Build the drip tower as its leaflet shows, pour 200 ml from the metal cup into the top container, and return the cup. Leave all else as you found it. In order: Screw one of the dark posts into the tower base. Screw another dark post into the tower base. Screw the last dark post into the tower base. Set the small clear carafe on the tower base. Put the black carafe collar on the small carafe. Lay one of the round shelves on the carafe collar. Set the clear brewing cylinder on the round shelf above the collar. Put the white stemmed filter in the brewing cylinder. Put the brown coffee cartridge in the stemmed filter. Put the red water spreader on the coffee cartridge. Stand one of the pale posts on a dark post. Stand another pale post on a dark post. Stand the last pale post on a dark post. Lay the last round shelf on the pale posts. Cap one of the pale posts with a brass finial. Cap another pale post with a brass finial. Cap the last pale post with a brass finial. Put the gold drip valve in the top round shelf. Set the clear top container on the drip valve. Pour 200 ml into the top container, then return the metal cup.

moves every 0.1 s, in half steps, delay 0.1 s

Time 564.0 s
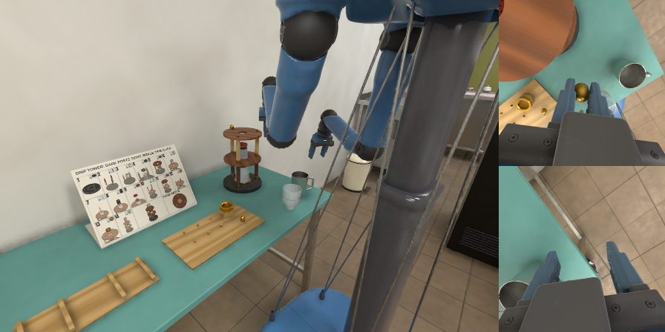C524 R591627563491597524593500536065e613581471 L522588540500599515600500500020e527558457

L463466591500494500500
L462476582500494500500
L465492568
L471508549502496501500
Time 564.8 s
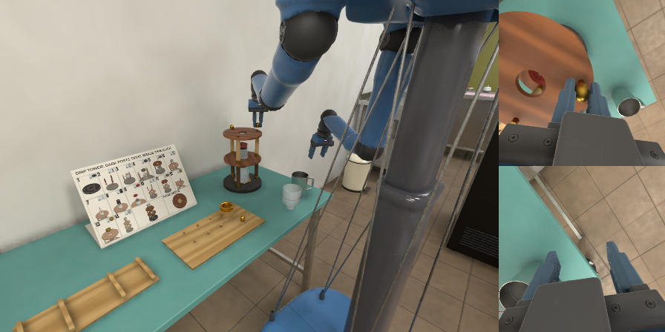C524 R591627563491597524593500536065e613581471 L511586562499599514600500507020e521535475

hold
hold
hold
L500508500
L498516499
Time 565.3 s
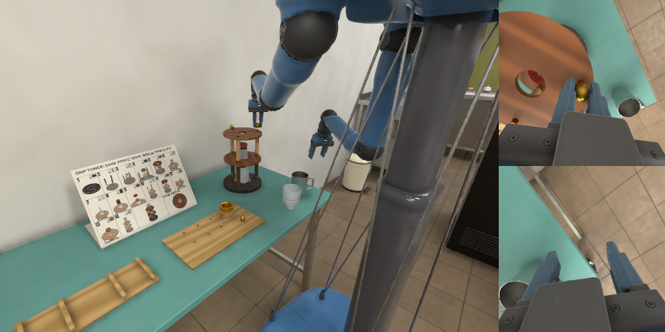C524 R591627563491597524593500536065e613581471 L511587562499599513600500507020e521536475

L498516499
L500512500
L500510500
L500508500
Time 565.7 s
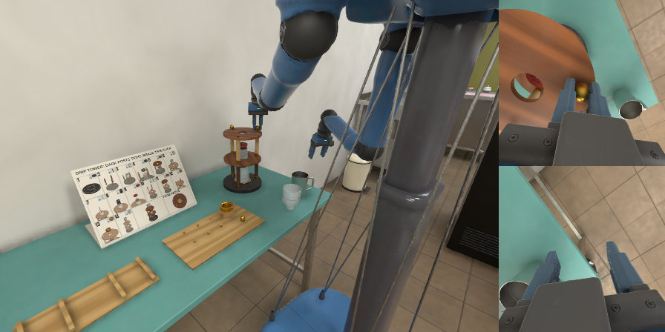C524 R591627563491597524593500536065e613581471 L511590562499599513600500507020e521536475

L500508500
L500510500
L500510500
L500512500
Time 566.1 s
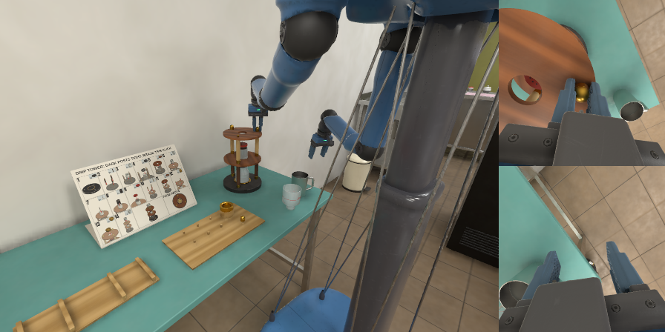C524 R591627563491597524593500536065e613581471 L511591562499599514600500507020e521535475

hold
hold
hold
L500508500
L501504498500500500518
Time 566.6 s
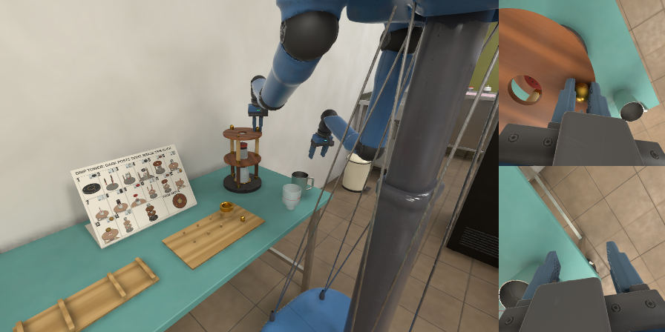C524 R591627563491597525593500536065e613581471 L511591562499599514600500507020e521535475

L501502498
hold
hold
hold
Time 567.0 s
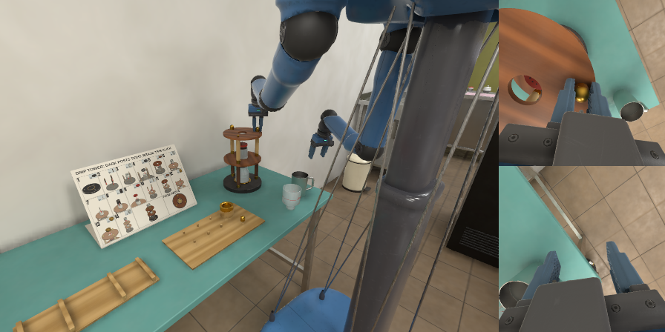C524 R591627563491597524593500536065e613581471 L511592562499599514600500507035e521536475

hold
L500496500
L500478496
L500458494
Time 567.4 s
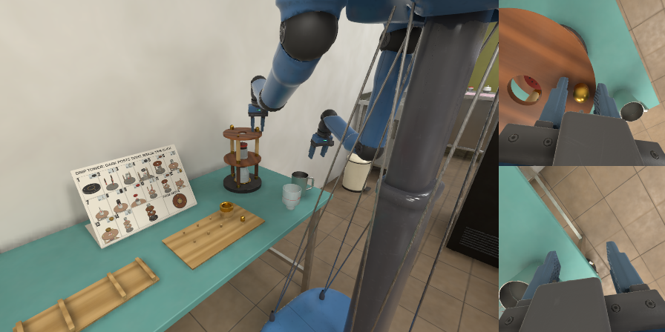C524 R591627563491597524593500536065e613581471 L511590562499599514600500507038e521537475

L501452487
L504456476502498501504
L510472450504496500500
L516492424506496500500
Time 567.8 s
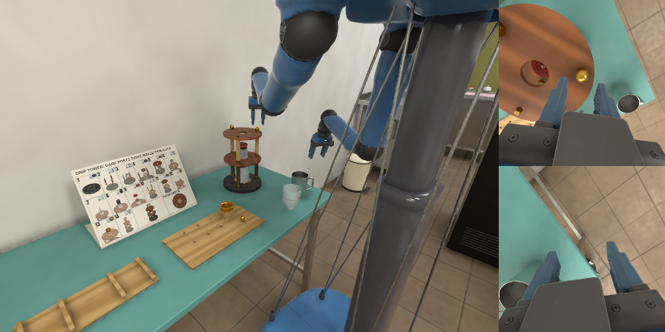C524 R591627563491597524593500536065e613581471 L512581556499599516600500508042e522544470

L519512408506496500500
L519526402504494500500
L517536401504494500500
L516544405504494502500
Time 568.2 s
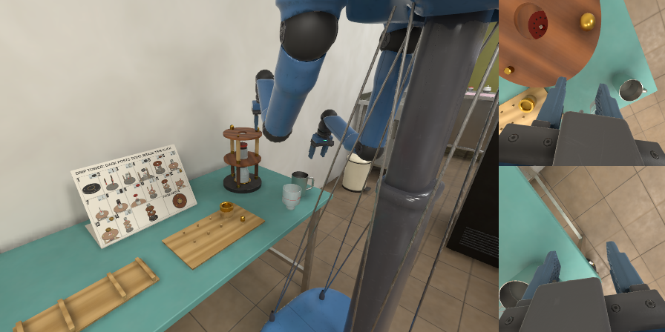C524 R591627563491597524593500536065e613581471 L516585535498598521599500512042e525563451

L510554409504494502500
L504560413504494500500
L494568420503494499500
L487574427502494501500
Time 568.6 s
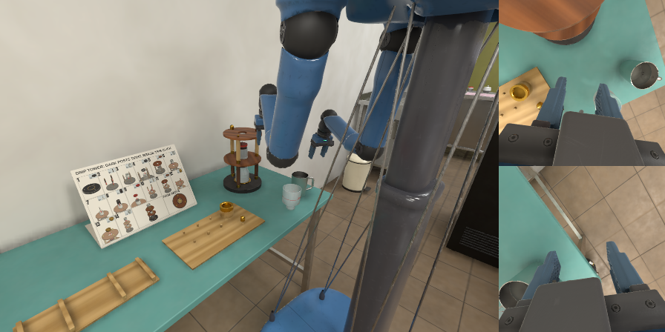C524 R591627563491597524593500536065e613581471 L517598516496597524599499517042e527575430

L477580436504494502500
L470582442504494502500
L465582444502494501500
L462580441502494501500
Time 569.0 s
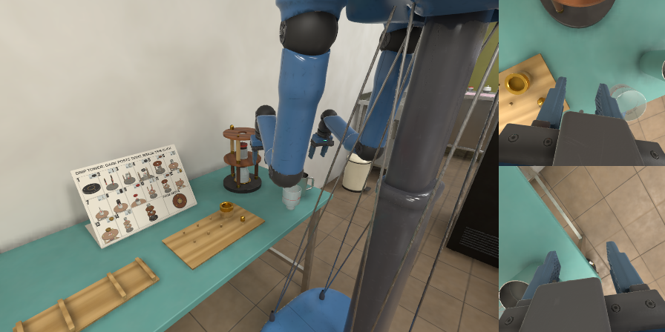C524 R591627563491597524593500536065e613581471 L511616503495596526598500521042e528580412

L461574436502494501500
L464570431502494501500
L468568426502494501500
L469566424500494500500
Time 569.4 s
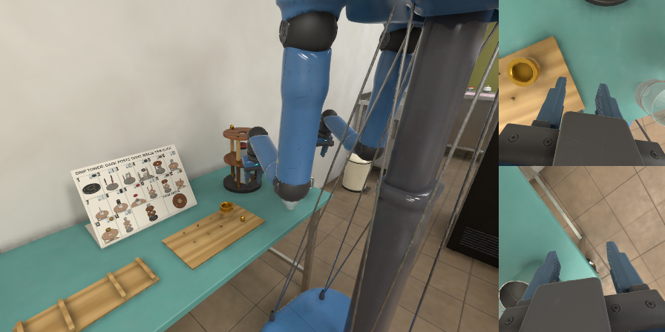C524 R591627563491597524593500536065e613581471 L503632488493596527597499525042e531581396

L470562427500494500500
L472560432499494502500
L476556443499494502500
L482548456
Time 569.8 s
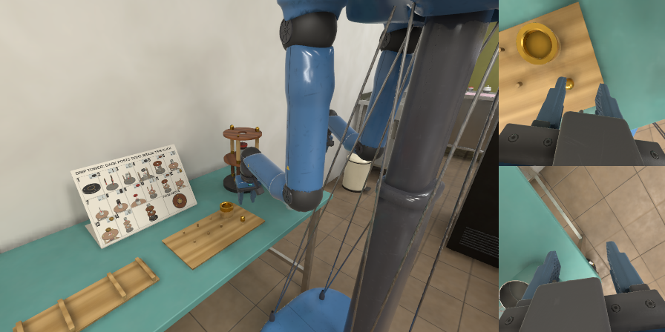C524 R591627563491597524593500536065e613581471 L497646473492596527595500530042e536580386

L488538471500496500500
L493530486
L495516496
L498504499
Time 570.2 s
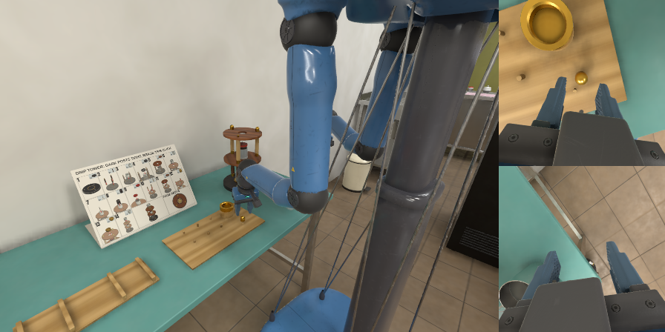C524 R591627563491597524593500536065e613581471 L495653469492596527595499531042e537580384

hold
hold
L500514504
L501528509
L500534511
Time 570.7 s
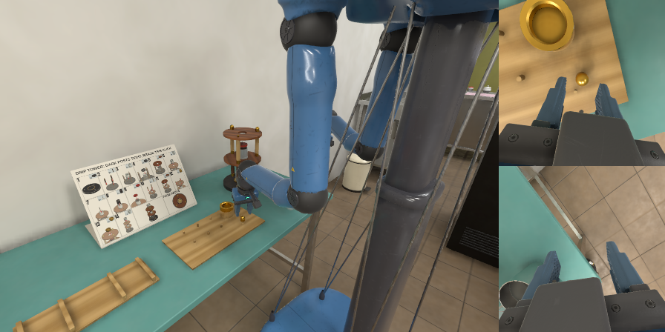C524 R591627563491597524593500536065e613581471 L495655470492596527595500532042e536580386

L498532510
L499526508
L498518504
L499508502
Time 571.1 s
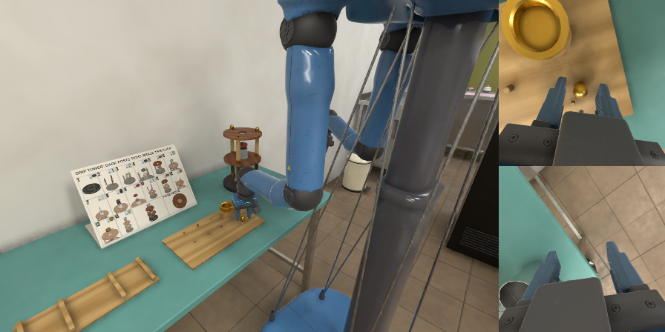C524 R591627563491597524593500536065e613581471 L495661472492596526595500531042e535580389

hold
L500500500
L500500500500500500460
L500500500500500500460
L500500500500500500460
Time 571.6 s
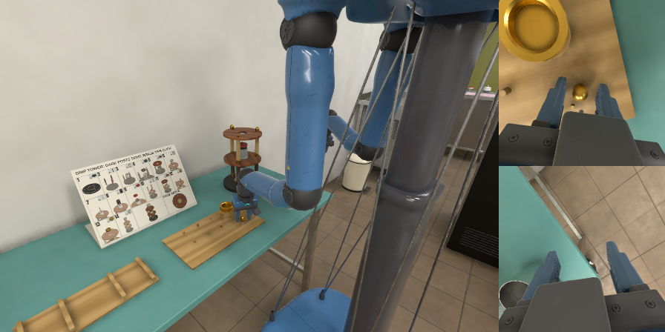C524 R591627563491597524593500536065e613581471 L495662472492596527595500531042e535581389

L500500500500500500462
hold
hold
L500494500
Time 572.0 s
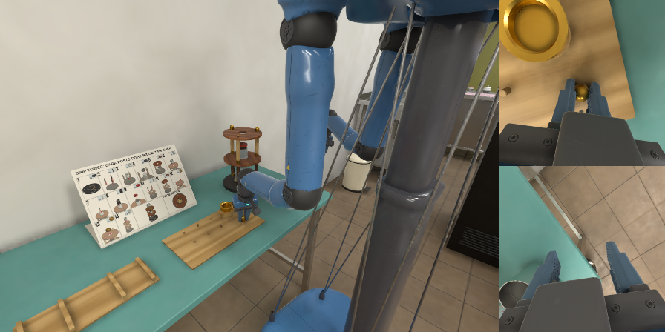C524 R591627563491597524593500536065e613581471 L495662472492596527595500531020e535581389

L500476500
L500454500
L500430506
L501412513498502499500
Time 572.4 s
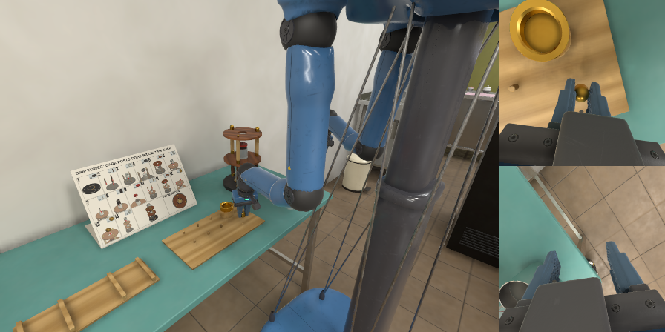C524 R591627563491597524593500536065e613581471 L495652473491596527595500531020e536580387

L501404529
L501402544
L502408559
L501416572500502500500
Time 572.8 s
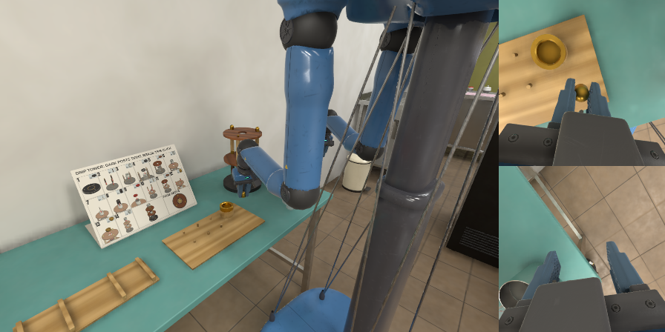C524 R591627563491597524593500536065e613581471 L495631481492596526595500531020e532581393

L499420580
L498424579
L495422576
L492418572500502500500
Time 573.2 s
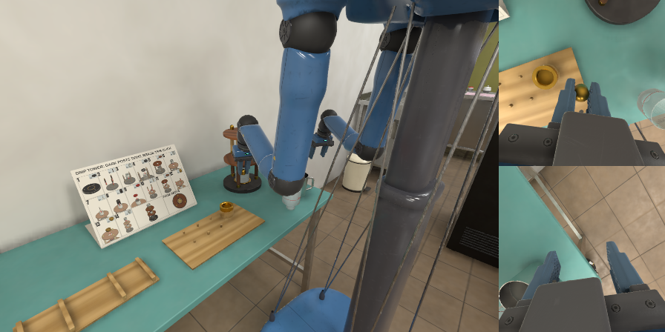C524 R591627563491597524593500536065e613581471 L494614499492596526595500530020e525580411

L490414567
L488412566
L485414567500502500500
L484420571
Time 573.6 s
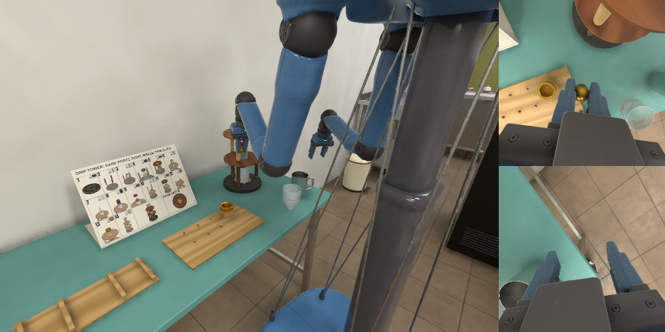C524 R591627563491597524593500536065e613581471 L491595514492596526596500529020e519574430

L487434579
L488450586
L489470580502502501500
L491486568
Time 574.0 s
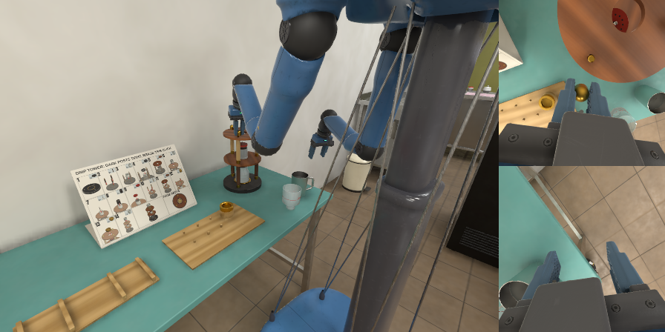C524 R591627563491597524593500536065e613581471 L488584531492596526596500528020e514563448

L495504548
L497514527
L500512511
hold
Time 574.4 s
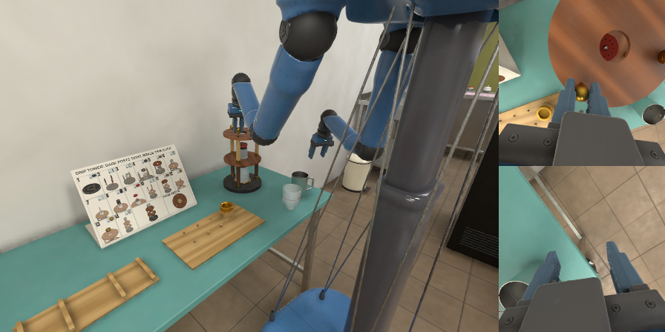C524 R591627563491597524593500536065e613581471 L487586539492596526596500527020e513560453

hold
hold
L501508498
L501516498
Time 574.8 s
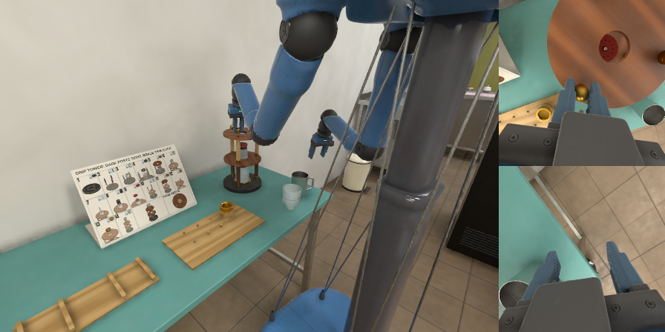C524 R591627563491597524593500536065e613581471 L488586539492596527596500527020e514560452

L501516498
L500512500
L500510500
L500510500
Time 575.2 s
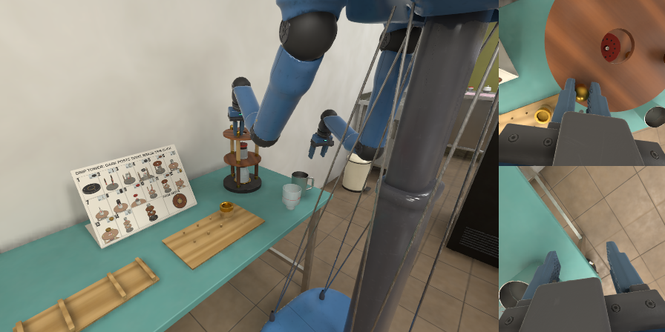C524 R591627563491597524593500536065e613581471 L488590539492596527596500527020e514561451

L501510498
L501510498
L500510500
L500512500
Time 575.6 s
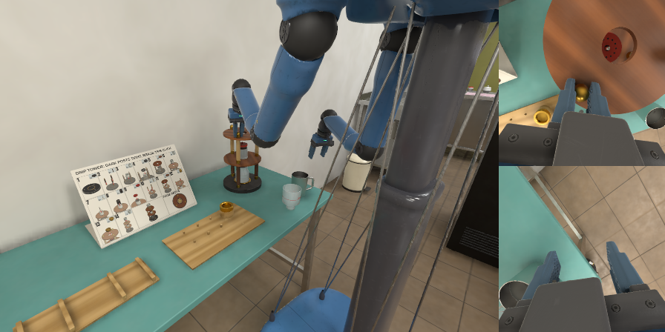C524 R591627563491597524593500536065e613581471 L488591539492596527596500527020e514561451

hold
hold
hold
L498508499
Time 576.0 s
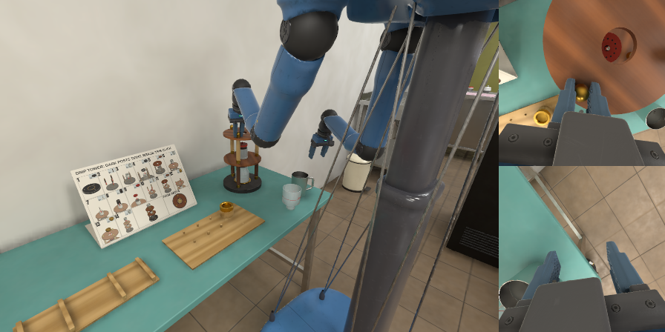C524 R591627563491597525593500536065e613581471 L488591539492596527596500527020e514561451

L498504499498500499518
hold
L501502498
hold
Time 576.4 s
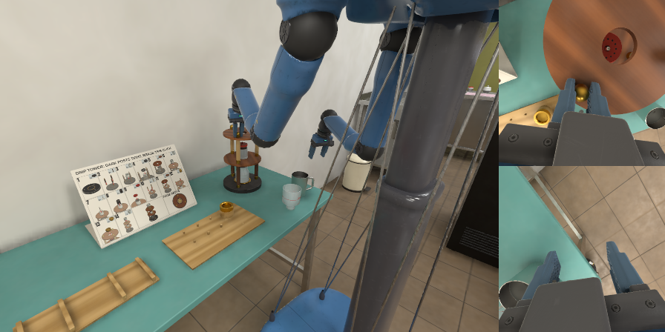C524 R591627563491597524593500536065e613581471 L487591539492596527596500527020e514561451

hold
L500500500
L500496500
L502476494
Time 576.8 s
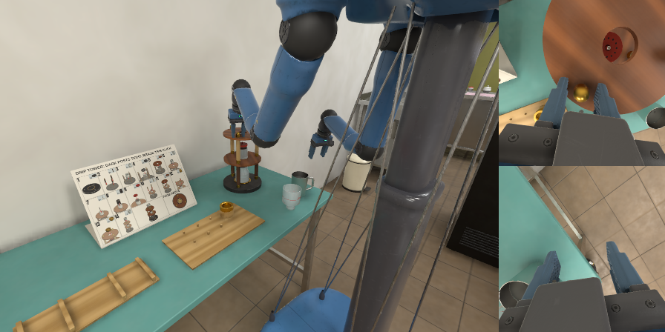C524 R591627563491597524593500536065e613581471 L488591539492596526596500527038e514561451

L504458486
L503458477
L503472467498500499540
L503502441496500498540
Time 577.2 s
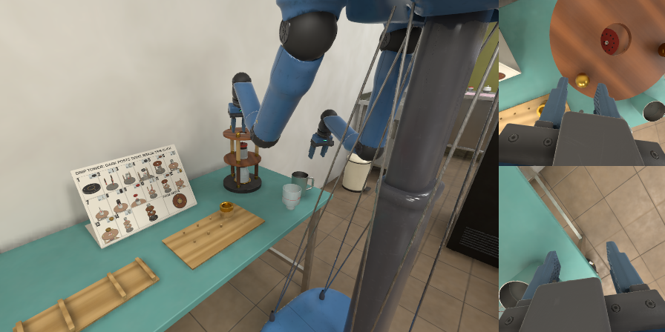C524 R591627563491597524593500536065e613581471 L488583534492596526596500527038e514562450

L501532418496498498540
L498554410496498498540
L493566413496498498540
L485578422496498498532
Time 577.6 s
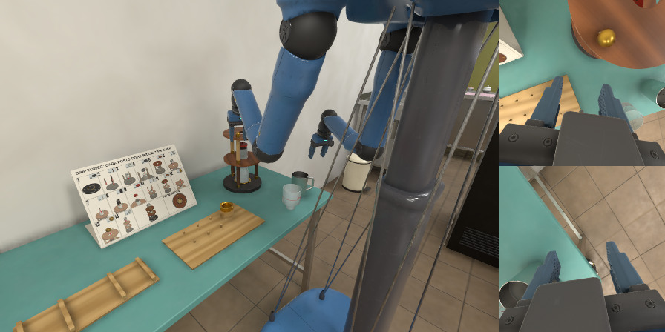C524 R591627563491597524593500536065e613581471 L488594515493597524596500529065e517572434

L476586432494498500500
L473592439494498500500
L472592443494498498500
L476588438494498498500
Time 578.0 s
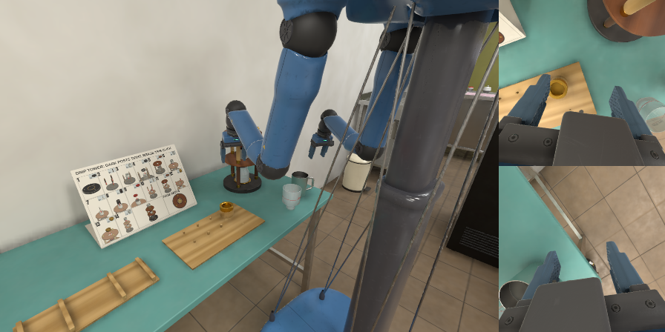C524 R591627563491597524593500536065e613581471 L482614501494598520595500530082e519577420

L481586431494498500500
L483584430
L486580434496500498500
L491574449494498498500
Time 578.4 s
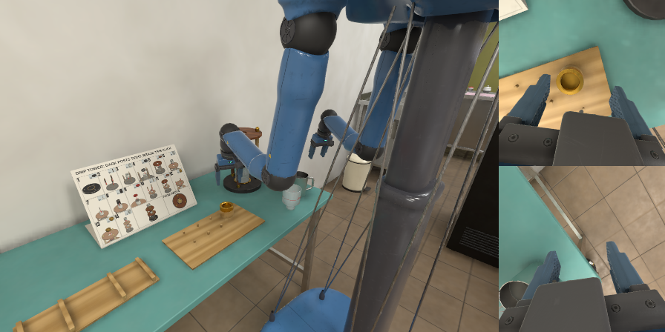C524 R591627563491597524593500536065e613581471 L479632486495599516595499531082e523580409

L493566465
L495552481496500500500
L498536490
L498518499
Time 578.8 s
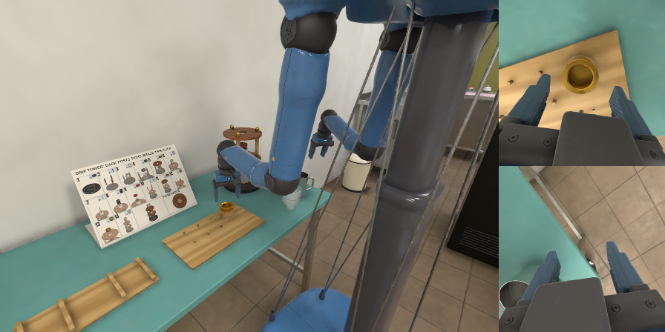C524 R591627563491597524593500536065e613581471 L478644481496599513595500531082e524580407

hold
hold
hold
L500514500
L499528502
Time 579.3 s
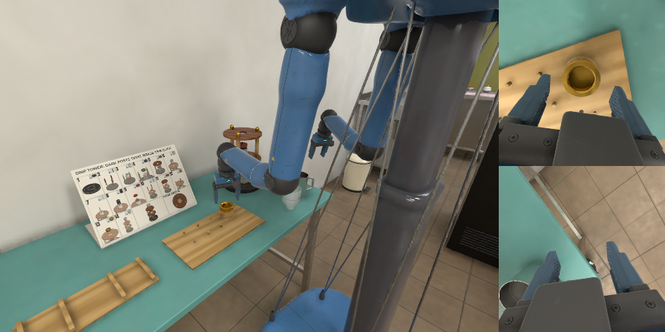C524 R591627563491597524593500536065e613581471 L477645481496599513595500531082e524580407

L500534504
L500534504
L498528504
L498518504
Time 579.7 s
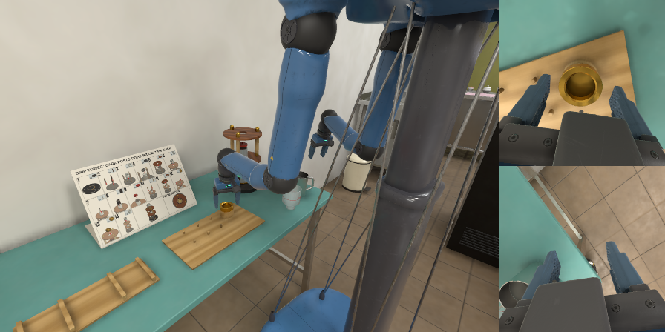C524 R591627563491597524593500536065e613581471 L477653482496599513595500531082e523580409

L499508502
L500502500
hold
L501500498500498500460
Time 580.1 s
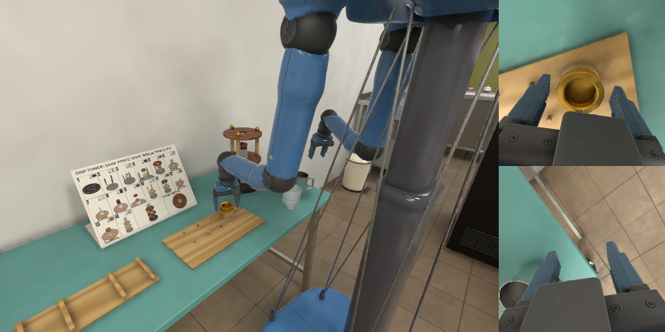C524 R591627563491597524593500536065e613581471 L477655482496599513595500531082e523580409

L500500500500498500460
L500500500500500500460
hold
hold
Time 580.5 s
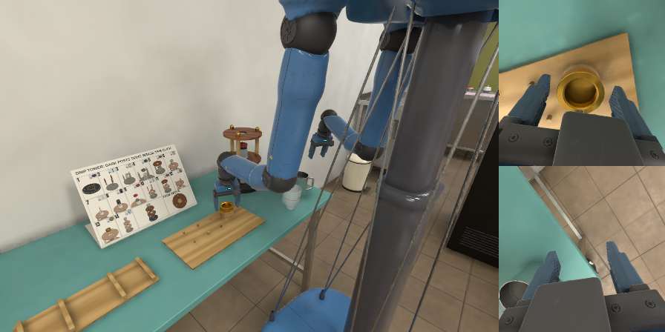C524 R591627563491597524593500536065e613581471 L477655482496599513595500532070e523580409

L500498500500500500460
L500498500500500500460
L500498500500500500490
L500496500500500500490
L500476500500500500490
L500454500
